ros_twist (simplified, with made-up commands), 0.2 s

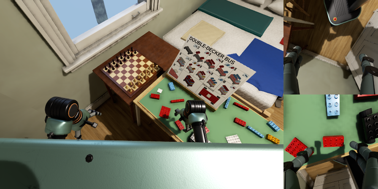R 335 -235 83, 0 0 -100, -87 -49 0, 85, tips 0 -52 145, 12 51 147, -12 51 147. L 258 257 241, 0 0 -100, -93 36 0, 126, tips 0 75 145, 12 -74 147, -12 -74 147. Base. Camera 115 2 862, 46 1 -89, 2 -100 0

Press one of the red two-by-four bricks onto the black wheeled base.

right_twist: {linear: {x: -0.023, y: -0.030, z: -0.127}, angular: {x: 0.00, y: 0.00, z: 0.00}}
right_gripper: {position: 0.086}
right_thumb: {thumb_x: 0.000, thumb_y: 0.000, thumb_z: 0.000}
right_index: {index_x: 0.000, index_y: 0.000, index_z: 0.000}
right_middle: {middle_x: 0.000, middle_y: 0.000, middle_z: 0.000}
left_twist: {linear: {x: 0.000, y: 0.000, z: 0.000}, angular: {x: 0.00, y: 0.00, z: 0.00}}
left_gripper: {position: 0.126}
left_thumb: {thumb_x: 0.000, thumb_y: 0.000, thumb_z: 0.000}
left_index: {index_x: 0.000, index_y: 0.000, index_z: 0.000}
left_middle: {middle_x: 0.000, middle_y: 0.000, middle_z: 0.000}
cmd_vel: {linear: {x: 0.000, y: 0.000}, angular: {z: 0.00}}
